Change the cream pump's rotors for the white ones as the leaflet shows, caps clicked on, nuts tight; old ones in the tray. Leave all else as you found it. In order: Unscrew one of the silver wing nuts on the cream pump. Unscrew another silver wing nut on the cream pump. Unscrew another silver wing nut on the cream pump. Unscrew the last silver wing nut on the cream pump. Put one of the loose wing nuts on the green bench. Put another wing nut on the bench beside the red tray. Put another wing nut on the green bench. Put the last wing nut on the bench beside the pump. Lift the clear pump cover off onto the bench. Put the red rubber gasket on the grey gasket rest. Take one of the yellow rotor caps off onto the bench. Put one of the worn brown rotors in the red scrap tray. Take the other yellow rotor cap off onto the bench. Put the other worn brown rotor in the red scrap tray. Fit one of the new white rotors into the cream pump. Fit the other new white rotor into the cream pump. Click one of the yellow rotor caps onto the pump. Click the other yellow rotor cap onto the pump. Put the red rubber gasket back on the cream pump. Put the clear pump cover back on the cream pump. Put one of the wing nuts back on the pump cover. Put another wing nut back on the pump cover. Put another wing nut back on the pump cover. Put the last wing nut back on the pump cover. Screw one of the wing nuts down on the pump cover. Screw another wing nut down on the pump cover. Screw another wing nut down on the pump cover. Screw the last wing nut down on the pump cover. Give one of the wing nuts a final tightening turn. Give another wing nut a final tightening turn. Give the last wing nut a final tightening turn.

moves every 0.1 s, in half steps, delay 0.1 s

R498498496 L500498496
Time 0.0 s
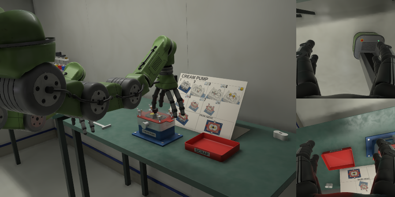C516 R514593531500600500445500584126t518426647i518574647m482574647r482426647e475555468 L416616559500600500554500416126t518574647i518426647m482426647r482574647e385579493

R498494496 L500494496
R498482494e502484500 L500482498e502484502
R500466494e502468500 L498466498e502468502
R500452494e502456500 L498452498e502458504
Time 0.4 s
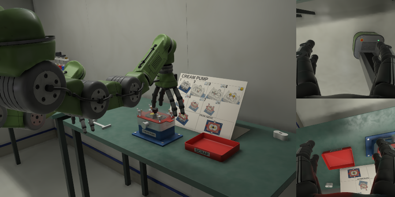C516 R514589531500600500445500584126t518426647i518574647m482574647r482426647e475551468 L416612559500600500554500416126t518574647i518426647m482426647r482574647e385575493

R498448494e502452502 L498450496e502458504
R498450494e500454500 L500450496e502458504
R498454496e500454500 L500454496e502458504
R498456496e500456500 L500456498e502458502
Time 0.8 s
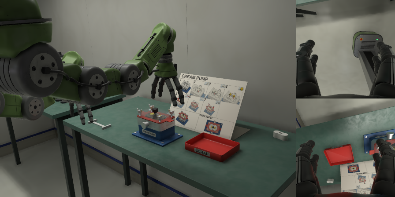C516 R514579531500600500445500584126t518426647i518574647m482574647r482426647e476542468 L416602559500600500554500416126t518574647i518426647m482426647r482574647e386566493

R498458496e500458500 L500458498e502458502
R498458494e500458500 L500458496e500458502
R498458494e500458500 L500458496e500458500
R498466494e500462500 L498466496e500462500
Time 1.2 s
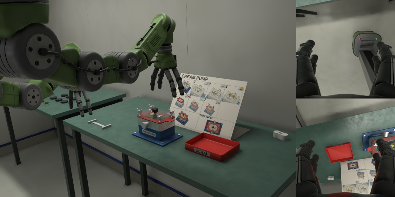C516 R514570531500600500445500584126t518426647i518574647m482574647r482426647e475533468 L416593559500600500554500416126t518574647i518426647m482426647r482574647e386557493

R498480494 L498480496
hold
R500498496
hold
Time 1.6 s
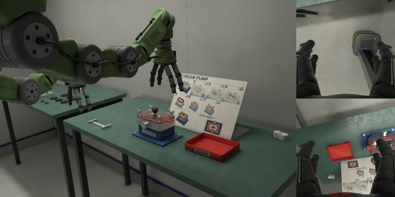C516 R514568530500600500445500584126t518426647i518574647m482574647r482426647e475530468 L416590559500600500554500416126t518574647i518426647m482426647r482574647e385554493

L500498498
hold
L500498496
L506500494500500498500
L516502491500502494500
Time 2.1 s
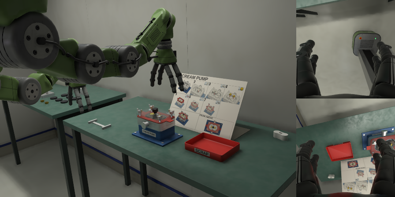C516 R514568531500600500445500584126t518426647i518574647m482574647r482426647e475530468 L416591559500600500554500416126t518574647i518426647m482426647r482574647e385554493

L525506487497504490500
L535510482495506488500
L547512479495506484500
L557512475495506480500
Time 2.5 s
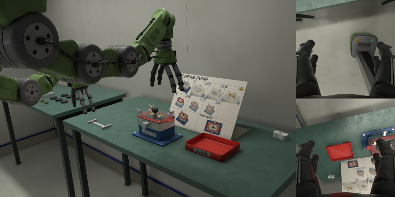C516 R514568531500600500445500584126t518426647i518574647m482574647r482426647e475530468 L422592557506600498552495415126t518574647i518426647m482426647r482574647e386555493

L564512468493508476500
L574514462492508472500
L582512457490510468500e500510492
L589508451490510464500
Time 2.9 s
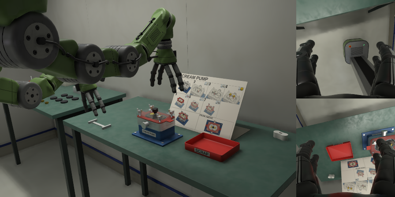C516 R514568531500600500445500584126t518426647i518574647m482574647r482426647e475530468 L439596550524597491544481412126t518574647i518426647m482426647r482574647e386558491

L593506445490510462500
L597502441488508461500
L599496436486508457500
L601488434485506455500
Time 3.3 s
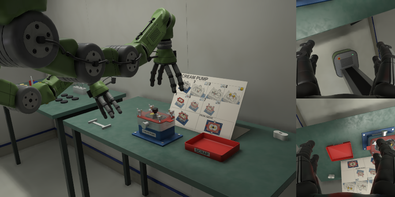C516 R514568531500600500445500584126t518426647i518574647m482574647r482426647e475530468 L457597540544588482533466412126t518574647i518426647m482426647r482574647e386561490

L598482433485504453500
L594476431483502451500
L588472431483500451500
L583466435483496451500
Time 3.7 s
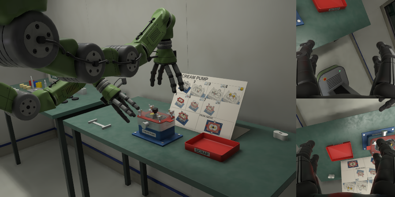C516 R514568531500600500445500584126t518426647i518574647m482574647r482426647e475530468 L481592524572563470513446417126t518574647i518426647m482426647r482574647e384567486

L577464440481492451500
L567462446479488453500
L558464455480484457500
L546470465478478459500
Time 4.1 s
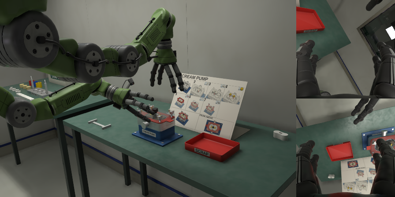C516 R514568531500600500445500584126t518426647i518574647m482574647r482426647e475530468 L496585513588535468499435424126t518574647i518426647m482426647r482574647e382571483

L537476476476474463500
L525482489476470467500
L516486501476466471500
L507488516477462477500
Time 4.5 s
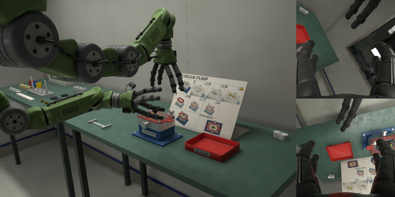C516 R514568531500600500445500584126t518426647i518574647m482574647r482426647e475530468 L505579509599504484493423437126t518574647i518426647m482426647r482574647e376576479

L496486530475456481500
L484480545473452483500
L473474558469450484500
L464470568467450486500
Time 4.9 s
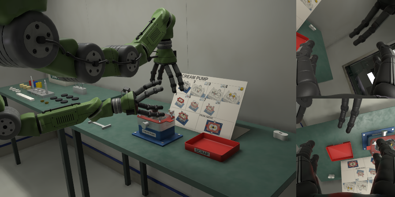C516 R514568531500600500445500584126t518426647i518574647m482574647r482426647e475530468 L505576516599492512499414449126t518574647i518426647m482426647r482574647e372577478

L456468571463450490500e484496499
L448470569460450492500e486494501
L441482561454454497500e488492501
R498498496 L441490547450458499500e492488500
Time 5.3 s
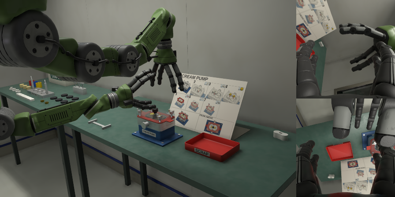C516 R514568531500600500445500584126t518426647i518574647m482574647r482426647e475530468 L494569534585495552506402480126t518574647i518426647m482426647r482574647e367576477

L444504531448462505500e494488502
L447520513449468511500e498488504
L454532497449476517500e502488504
L461540482451482523500e510490505
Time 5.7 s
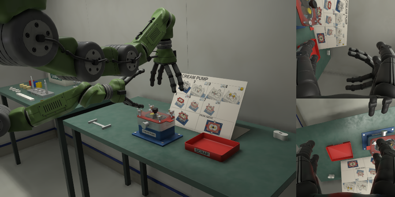C516 R514568531500600500445500584126t518426647i518574647m482574647r482426647e475529468 L483571541571518568511402515126t518574647i518426647m482426647r482574647e365574478

L469548474453486529500e520490507
L476552471460492534500e533490508
L484554473466496540500e545492512
L489552479470500544500e557490513
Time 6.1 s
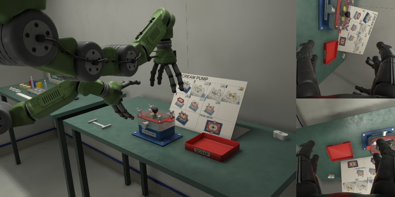C516 R514568531500600500445500584126t518426647i518574647m482574647r482426647e475529468 L476583536558552563526416547126t518574647i518426647m482426647r482574647e368572479

L493546484475504547500e567488516
L497540490479508547500e573484520
L500530492480510545500e573480522
L499520490478512541500e571476522
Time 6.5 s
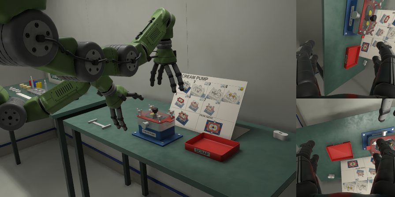C516 R514568531500600500445500584126t518426647i518574647m482574647r482426647e475529468 L474595533534581548555442560126t518574647i518426647m482426647r482574647e384569483

L499508488478512537500e567472524
L499500486478512533500e561470523
L501494484475512527500e555470523
L503488482475512521500e547470521
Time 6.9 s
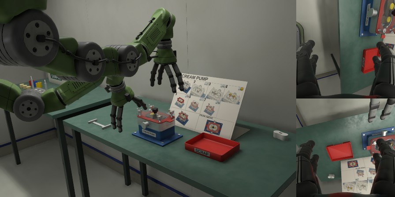C516 R514568531500600500445500584126t518426647i518574647m482574647r482426647e475530468 L474598531516593533571466561126t518574647i518426647m482426647r482574647e394564486

L503484480477512517500e541472520
L503482480479510513500e535472516
L505482480481508511500e531474516
L505482482482508509500e527476515
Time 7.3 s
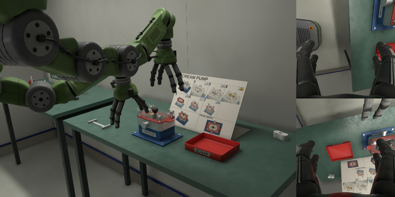C516 R514568531500600500445500584126t518426647i518574647m482574647r482426647e475530468 L475595526505599514580488559126t518574647i518426647m482426647r482574647e404557491

L505482484486508505500e523480513
L503482486488506503500e519482511
L501486488488504503500e517484509
L501486490492504502500e517490509
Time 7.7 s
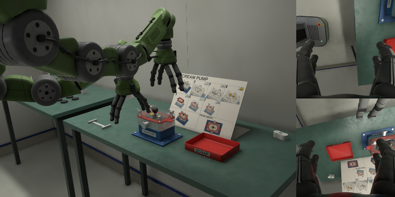C516 R514568531500600500445500584126t518426647i518574647m482574647r482426647e475530468 L476591523501600503583497555126t518574647i518426647m482426647r482574647e407553493

L502492492496502502500e510492505
L502496494498502500500
hold
L498498498
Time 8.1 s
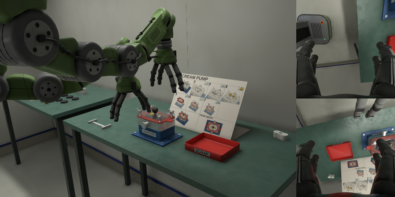C516 R514568531500600500445500584126t518426647i518574647m482574647r482426647e475529468 L477590522500600500584500554126t518574647i518426647m482426647r482574647e408552493

hold
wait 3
L498496496
hold
hold
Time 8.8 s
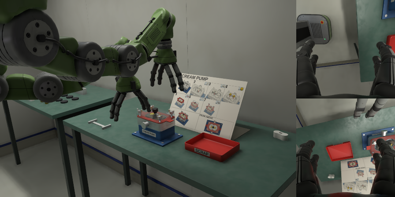C516 R514568531500600500445500584126t518426647i518574647m482574647r482426647e475529468 L476590522500600500584500554126t518574647i518426647m482426647r482574647e408552493

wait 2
R496502496502500502500
R494508498504500504500
R494514498506500506500
R490520501508500508500
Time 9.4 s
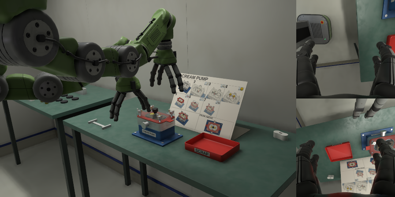C516 R513569531498600502445497584126t518426647i518574647m482574647r482426647e476531467 L476590522500600500584500554126t518574647i518426647m482426647r482574647e408552493

R488526503511500509500
R486530505513500509500
R484534505515502511500
R484538507519502513500
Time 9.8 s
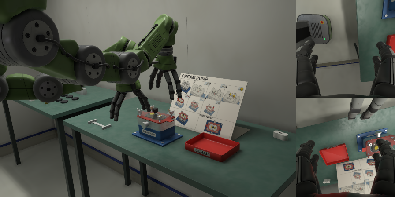C516 R511574533492599508446489583126t518426647i518574647m482574647r482426647e476535465 L476590522500600500584500554126t518574647i518426647m482426647r482574647e408552493

R486540509523502515500e503532474
R487540511525502515500e502534472
R487540513527502513500e498542470
R491540513531504512500e498544464
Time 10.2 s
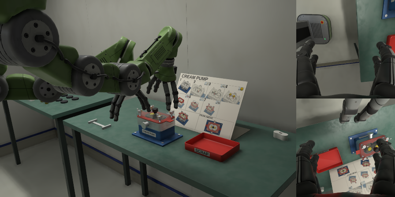C516 R508584537481595526450468580126t518426647i518574647m482574647r482426647e476546458 L476590522500600500584500554126t518574647i518426647m482426647r482574647e408552493

R495536512535506510500e496546456
R499534512538508508500e491548454
R505530510540510506500e489550451
R512526505542514504500e485550447
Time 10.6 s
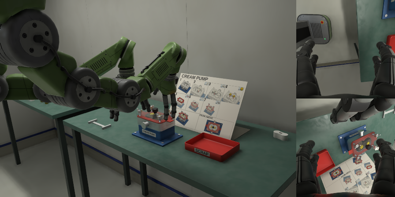C516 R507592541477584549456446572126t518426647i518574647m482574647r482426647e474556448 L476590522500600500584500554126t518574647i518426647m482426647r482574647e408552493

R520520501544516500500e481550443
R528514494544520496500e477548441
R537508486544524492500e471546438
R547500475545526485500e464544434
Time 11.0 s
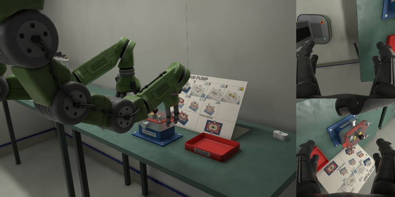C516 R512595542483568572463428559126t518426647i518574647m482574647r482426647e470564439 L476590522500600500584500554126t518574647i518426647m482426647r482574647e408552493

R554496461543530482500e460540432
R561490447541536478500e454534430
R564484430539542476500e448530431
R566478418535546472500e444522433
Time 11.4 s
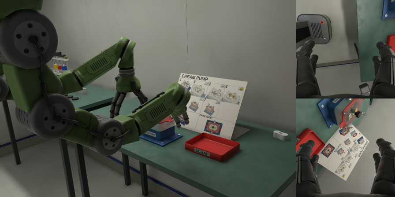C516 R526593533513540591464417541126t518426647i518574647m482574647r482426647e459574421 L476590522500600500584500554126t518574647i518426647m482426647r482574647e408552493

R565470410530548468500e445514441
R557458415526548467500e449506453
R544446433524546467500e458498466
R528434464520542465500e473488485
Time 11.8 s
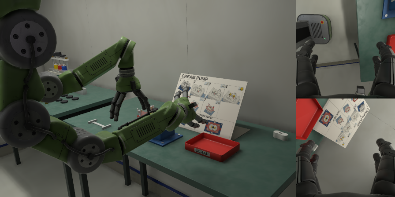C516 R539586517545517588459417537126t518426647i518574647m482574647r482426647e450575412 L476590522500600500584500554126t518574647i518426647m482426647r482574647e408552493

R508422502518536467500e486480505
R488412533516532471500e497474524
R473410554517530479500e502466538
R469414552520530491500
